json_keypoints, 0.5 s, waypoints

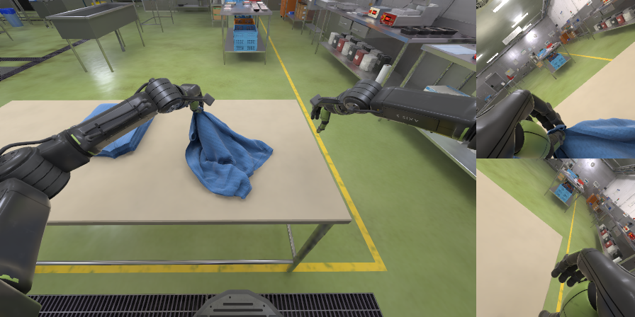R 660 -292 945, 18 0 -98, 98 0 18, 51, tips 15 14 124, 21 80 125, 4 80 125, -13 80 122, -28 83 110. L 680 140 988, 39 -5 -92, -91 11 -40, 0, tips 17 -44 122, 22 -59 126, 5 -58 125, -12 -52 122, -28 -54 109. Base. Head 0 46. Camera 105 -1 1333, 69 0 -72, 0 -100 0
{"right": {"points": [638.3, -292.4, 1063.0, 625.1, -292.4, 938.5, 695.2, -292.2, 951.5], "thumb": [15.1, 13.9, 124.1], "index": [21.3, 80.1, 125.2], "middle": [3.9, 80.4, 125.3], "ring": [-12.7, 80.5, 121.9], "little": [-27.9, 83.1, 109.5]}, "left": {"points": [633.4, 145.8, 1098.5, 671.4, 141.3, 984.3, 689.6, 139.0, 992.2], "thumb": [17.4, -44.3, 121.9], "index": [22.1, -58.7, 125.7], "middle": [4.8, -57.8, 124.8], "ring": [-12.1, -52.3, 121.7], "little": [-27.8, -53.9, 109.2]}, "base": [0.0, 0.0, 0.000], "head": [-0.001, 0.801]}

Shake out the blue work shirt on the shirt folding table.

{"right": {"points": [638.3, -292.0, 1063.0, 624.9, -292.2, 938.5, 695.4, -292.0, 951.5], "thumb": [15.2, 14.2, 124.1], "index": [21.3, 79.5, 125.3], "middle": [3.9, 80.5, 125.3], "ring": [-12.7, 80.1, 121.9], "little": [-27.8, 82.8, 109.5]}, "left": {"points": [654.3, 240.9, 1062.1, 687.1, 235.9, 946.4, 705.6, 232.7, 953.4], "thumb": [19.0, -67.6, 109.6], "index": [19.8, -40.4, 118.0], "middle": [4.7, -50.2, 121.2], "ring": [-12.1, -52.7, 121.7], "little": [-27.7, -54.4, 109.2]}}
